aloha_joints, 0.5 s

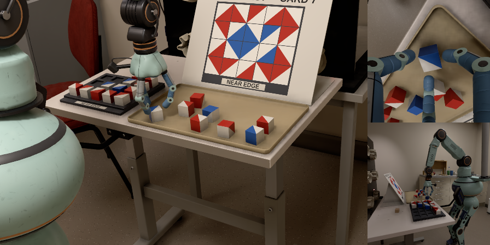R joints 2 40 120 1 12 -9, 388 -15 770, 1 0 -100, 99 11 1, 45, tips 0 -30 147, 27 15 146, -27 16 146. Torso joints 281. Base. Camera -538 -780 1312, 72 52 -45, 55 -83 -9
[0.036, 0.697, 2.102, 0.020, 0.205, -0.161, 0.32, 0.000, -0.030, 0.147, 0.027, 0.015, 0.146, -0.027, 0.016, 0.146, 0.281, 0.000, 0.000, 0.000]

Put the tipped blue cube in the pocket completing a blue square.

[0.038, 0.738, 2.088, 0.024, 0.177, -0.174, 0.32, 0.000, -0.030, 0.146, 0.026, 0.015, 0.146, -0.026, 0.015, 0.147, 0.281, 0.000, 0.000, 0.000]
